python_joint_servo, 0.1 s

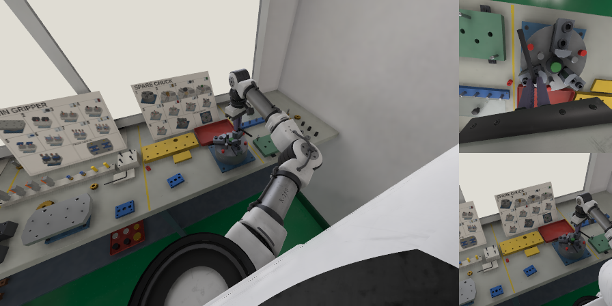R joints 69 85 -74 78 81 -105 167, 749 -321 1000, 0 0 -100, -33 94 0, 7. Torso joints 682. Base. Head -26 49. Camera 240 -34 1471, 60 -29 -75, -44 -90 0
arm.servo_j([1.213, 1.480, -1.292, 1.355, 1.419, -1.824, 2.917])
arm.gripper.move(0.007)
torso.move(0.682)
base.move(0.000, 0.000, 0.000)
head.move(-0.450, 0.849)

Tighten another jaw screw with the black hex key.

arm.servo_j([1.215, 1.525, -1.313, 1.347, 1.468, -1.814, 2.885])
arm.gripper.move(0.000)
torso.move(0.671)
